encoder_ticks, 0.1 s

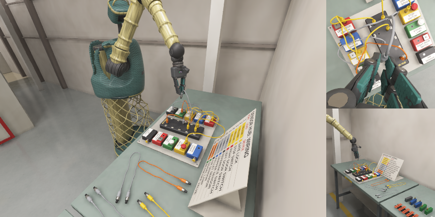R joints 155 -13 -31 121 28 -35 14, 606 -429 1107, 12 -18 -98, -85 -52 -1, 13. Torso joints 636. Base. Camera 725 -1276 1510, -23 82 -52, 97 24 -5
3816,1902,1699,3428,2368,1652,2209,13,636,0,0,2048

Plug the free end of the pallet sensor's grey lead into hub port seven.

3815,1935,1733,3511,2370,1842,2144,0,636,0,0,2048
